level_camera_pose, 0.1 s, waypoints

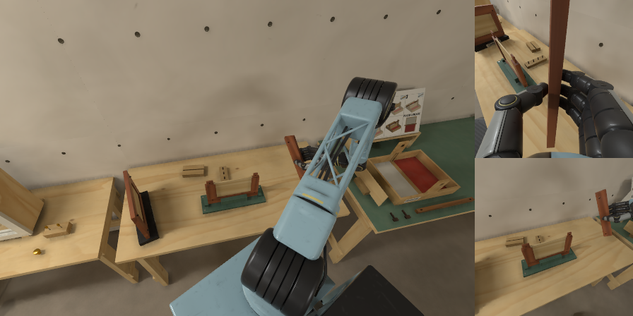R 332 889 790, -76 48 44, 50 0 87, 13, tips 0 -21 175, 30 16 178, 0 16 178, -30 16 178. Camera 1177, 0 74 67, 100 0 0
R583722448424548544550500587013t500500500i500500500m500500500r500500500

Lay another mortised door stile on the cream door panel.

R572716445433569528536497593000t500520492i500489496m500488496r500489496
